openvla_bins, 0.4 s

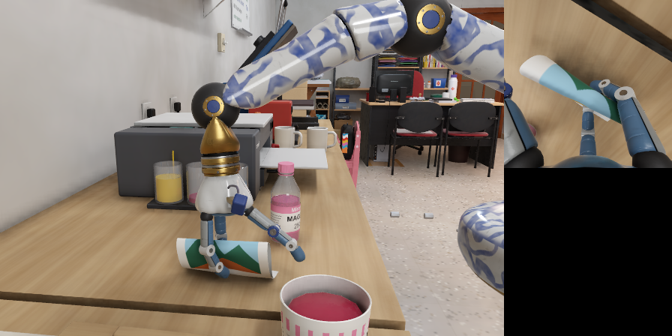R -36 156 661, 8 99 11, -98 5 21, 74, tips 0 -112 126, 10 6 147, -10 6 147. Camera 320, 0 -97 -23

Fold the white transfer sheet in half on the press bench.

128 129 128 119 128 129 134 128 128 128 128 128 128 128 128 128
